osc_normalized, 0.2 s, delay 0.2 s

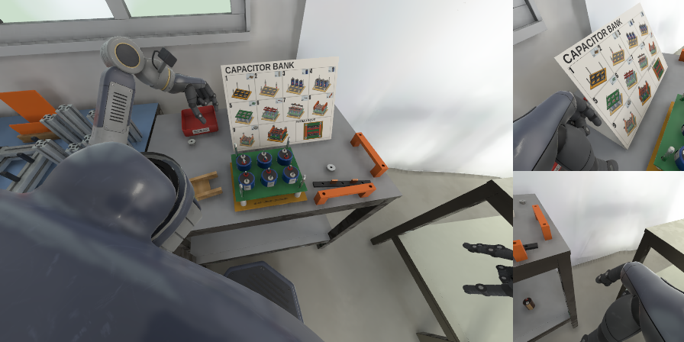R 418 -338 72, 2 50 -87, 100 -7 -2, 94, tips 15 -9 124, 24 98 127, 6 102 125, -10 40 66, -21 39 59. L 398 437 184, 8 -42 -90, -99 -15 -2, 38, tips 15 -5 124, 15 -73 125, 6 -44 74, -10 -40 66, -21 -39 60. Base. Head 35 54. Camera 91 42 521, 48 33 -81, 57 -82 0

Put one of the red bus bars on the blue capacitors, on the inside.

[0.000, 0.002, 0.001, 0.000, 0.000, 0.000, -0.96, 0.000, 0.000, 0.000, 0.000, 0.000, 0.000, 0.000, 0.000, 0.000, 0.000, 0.000, 0.000, 0.000, 0.000, 0.000, 0.181, 0.231, -0.055, -0.152, 0.031, 0.130, 0.61, 0.000, -0.042, -0.001, 0.000, 0.000, 0.000, 0.000, 0.000, 0.000, 0.000, 0.000, 0.000, 0.000, 0.000, 0.000, 0.000, 0.000, 0.000, 0.000, 0.000]
